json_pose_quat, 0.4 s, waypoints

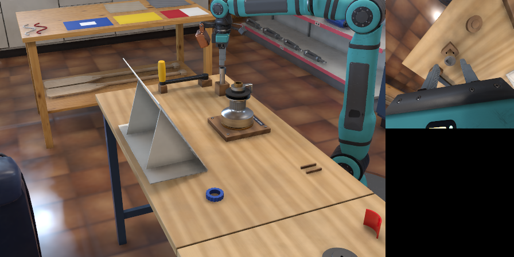R 498 -361 972, 0 0 -100, 29 96 0, 50. Camera 884 1492 1648, -12 -88 -47, -99 14 -2
{"arm": {"position": [0.498, -0.361, 0.972], "rotation": [0.002, -0.147, -0.989, 0.000], "gripper": 0.050}}

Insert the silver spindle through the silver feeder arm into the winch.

{"arm": {"position": [0.498, -0.360, 0.929]}}
